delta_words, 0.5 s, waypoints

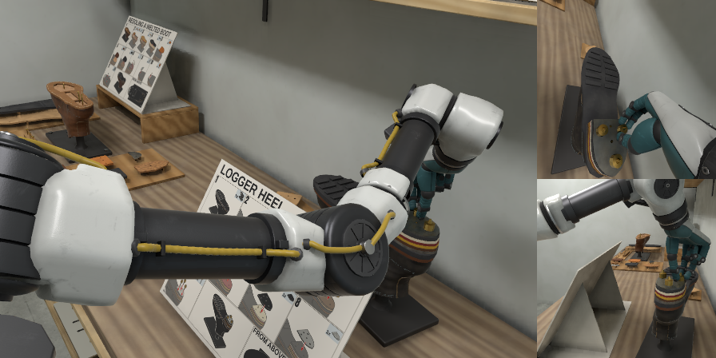R 288 420 763, 0 100 -1, 5 1 100, 12, tips 15 33 124, 24 59 125, 6 59 125, -10 43 56, -22 42 51. Base. Camera 658, 2 44 90, 100 -4 0

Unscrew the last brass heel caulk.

R away 2 cw 51 open 8t501497500i500504500m500505500r500497503l500499502 B500500500
